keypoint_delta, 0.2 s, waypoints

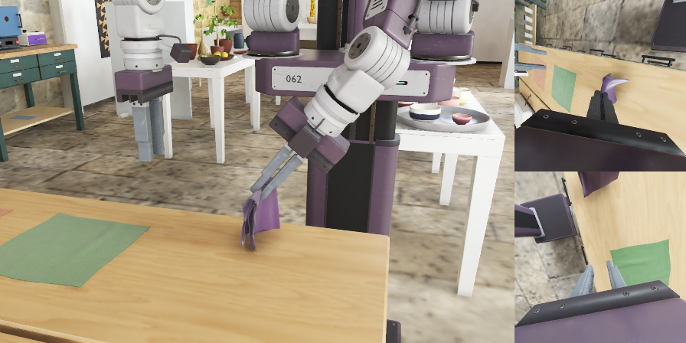R -188 244 777, 0 100 0, -27 0 -96, 30. L 6 277 680, -59 79 18, 75 62 -24, 4. Camera 376, 0 34 94, 100 1 0

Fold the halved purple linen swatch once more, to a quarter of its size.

R501500501499501497499500497 L500500500504503499497497501
